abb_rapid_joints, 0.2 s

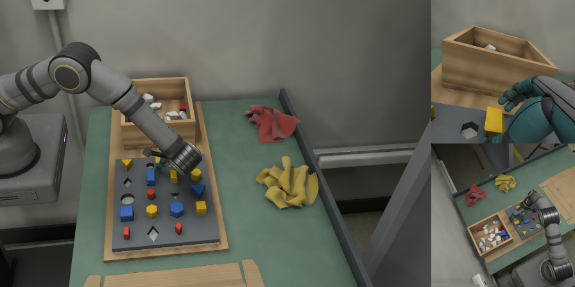R joints 14 51 -6 86 -130 -80 76, 446 9 55, -43 28 -86, 38 92 11, 50, tips 12 8 104, 18 71 105, 4 70 105. Torso joints 504. Base. Camera 421 -851 897, 15 72 -67, 99 -16 5
MoveAbsJ [13.7,51.3,-6.1,86.1,-129.9,-79.9,75.9], vmax, fine, tool0;
g_MoveTo 49.7;
Set_thumb [12.2,8.1,104.4];
Set_index [18.1,70.5,105.2];
Set_middle [3.6,70.5,105.2];
Set_torso [504.1];
Set_base [0.0,0.0,0.0];

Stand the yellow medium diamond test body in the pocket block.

MoveAbsJ [16.6,47.4,-6.0,94.4,-122.5,-74.8,75.8], vmax, fine, tool0;
g_MoveTo 50.1;
Set_thumb [12.3,7.9,104.4];
Set_index [18.0,70.7,105.2];
Set_middle [3.7,71.0,105.2];
